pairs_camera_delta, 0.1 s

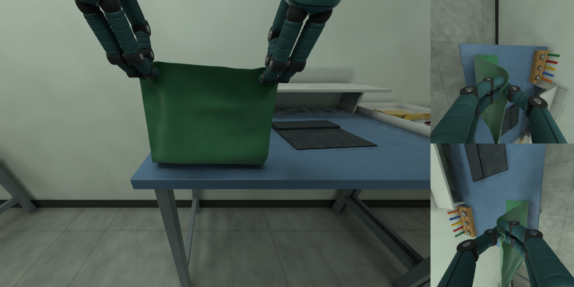R 92 -114 233, -2 47 88, -3 88 -48, 0, tips 0 -6 146, 12 2 147, -12 4 147. L -112 -125 235, 5 48 88, 3 -88 48, 0, tips 0 7 146, 12 -5 148, -12 -4 146. Base. Head 0 29. Camera 1061, 0 -88 -48

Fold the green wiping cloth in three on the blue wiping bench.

R: position x=+0 y=+3 z=+11 rotation rx=-0.4 ry=+0.2 rz=-0.1 thumb thumb_x=+0 thumb_y=+16 thumb_z=-9 index index_x=+0 index_y=-13 index_z=-7 middle middle_x=+0 middle_y=-12 middle_z=-6 | L: position x=+0 y=+4 z=+10 rotation rx=-0.2 ry=+0.0 rz=+0.0 thumb thumb_x=+0 thumb_y=-17 thumb_z=-9 index index_x=+0 index_y=+15 index_z=-7 middle middle_x=+0 middle_y=+12 middle_z=-6 | base forward=+0 left=+0 turn_left=+0.0
